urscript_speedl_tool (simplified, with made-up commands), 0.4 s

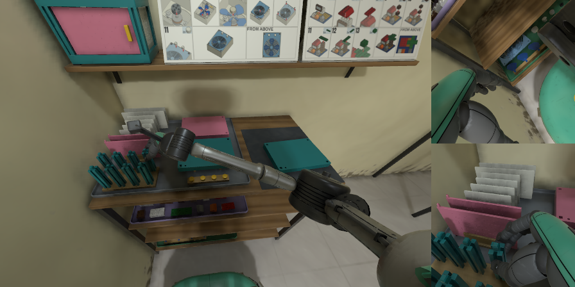R -223 384 335, -64 77 -7, -10 1 99, 13, tips 16 34 124, 26 61 125, 9 62 125, -10 40 59, -21 40 54. L -248 815 -107, -7 100 3, 1 3 -100, 96, tips 15 12 123, 21 -106 124, 4 -106 125, -13 -107 122, -28 -104 102. Base. Head -6 36. Camera 1283, 1 70 72, 100 -2 0

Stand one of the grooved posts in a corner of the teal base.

right: speedl(in_tool([0.024, -0.001, -0.029, 0.00, 0.00, 0.00]), a=5)
right: rq_move(255)
right: set_thumb([0.000, 0.000, 0.000])
right: set_index([0.000, 0.000, 0.000])
right: set_middle([0.000, 0.000, 0.000])
right: set_ring([0.000, 0.002, -0.004])
right: set_little([-0.001, 0.002, -0.003])
left: speedl(in_tool([0.000, 0.000, 0.000, 0.00, 0.00, 0.00]), a=5)
left: rq_move(0)
left: set_thumb([0.000, 0.000, 0.000])
left: set_index([0.000, 0.000, 0.000])
left: set_middle([0.000, 0.000, 0.000])
left: set_ring([0.000, 0.000, 0.000])
left: set_little([0.000, 0.000, 0.000])
set_base([0.000, 0.000, 0.000])
set_head([0.00, 0.00])
